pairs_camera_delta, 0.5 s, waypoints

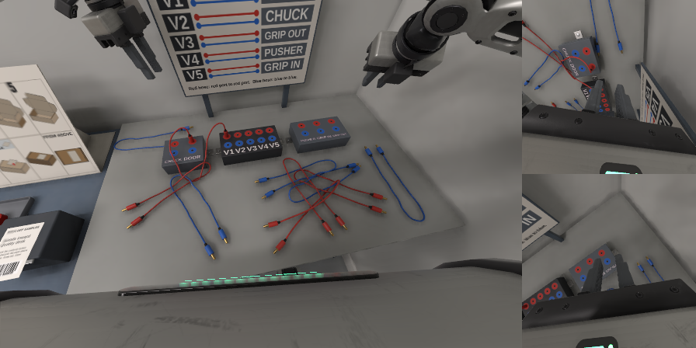R 274 -225 421, 12 -3 99, 98 17 -11, 24. L -270 -258 432, 17 53 83, 23 -84 49, 23. Base. Head -3 57. Camera 460, 0 -54 -84

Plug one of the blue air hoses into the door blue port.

R: position x=+0 y=+0 z=+0 | L: position x=-11 y=+21 z=+93 rotation rx=+2.6 ry=+1.5 rz=-31.4 | base forward=+0 left=+0 turn_left=+0.0 | head pan=+0.1 tilt=-0.1
